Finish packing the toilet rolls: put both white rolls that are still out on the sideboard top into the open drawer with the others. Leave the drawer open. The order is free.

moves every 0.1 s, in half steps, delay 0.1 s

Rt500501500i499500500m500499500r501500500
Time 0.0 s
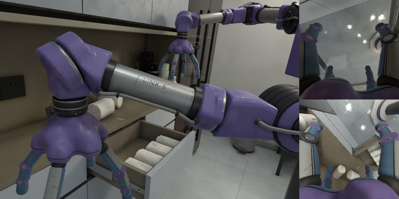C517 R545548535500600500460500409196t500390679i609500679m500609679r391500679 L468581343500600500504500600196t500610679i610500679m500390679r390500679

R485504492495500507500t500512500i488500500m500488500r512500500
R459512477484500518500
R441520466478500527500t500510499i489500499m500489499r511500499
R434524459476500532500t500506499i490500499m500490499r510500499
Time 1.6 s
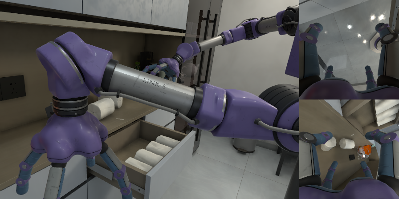C517 R510563515434562457484433428138t500421679i578500679m500578679r422500679 L468581343500600500504500600196t500610679i610500679m500390679r390500679

R493512495491508521500
R495512491489512524500
R498512486489514526500
R496506484492520527500
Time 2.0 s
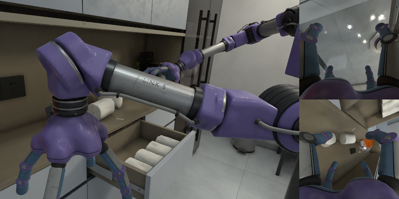C517 R508565513422547458491426434138t500421679i578500679m500578679r422500679 L468581343500600500504500600196t500610679i610500679m500390679r390500679

R496502482493526525500
R493494481495528521500
R494490483496528517500
R490488483498530512500
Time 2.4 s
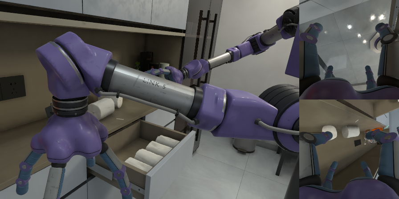C517 R507563510409532473491422438138t500421679i579500679m500578679r421500679 L468581343500600500504500600196t500610679i610500679m500390679r390500679

R485492482497530505500
R481492480498532500500
R476494475497532496500
R472494472499526492500
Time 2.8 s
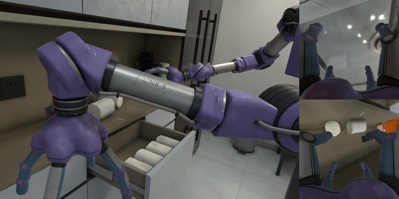C517 R503561507405531492479421443138t500421679i579500679m500579679r421500679 L469581343500600500504500600196t500610679i610500679m500390679r390500679

R464496475498522488500
R458498474498518484500
R451500470498516482500
R445504469499514480500
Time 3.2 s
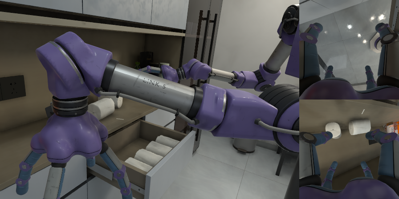C517 R495561502409540504464423447138t500421679i579500679m500579679r421500679 L468581343500600500504500600196t500610679i610500679m500390679r390500679

R441504466501512476500
R434506461500512472500
R427506456500512468500
R423508454501512465500
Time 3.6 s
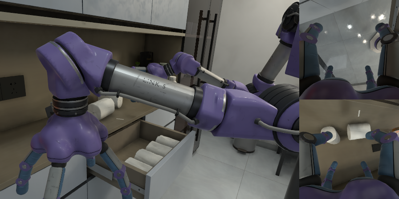C517 R482563494418557511446432451138t500421679i579500679m500579679r421500679 L468581343500600500504500600196t500610679i610500679m500390679r390500679

R425506454501512465500
R431506455501512465500
R440506458502512467500
R453504464502508473500
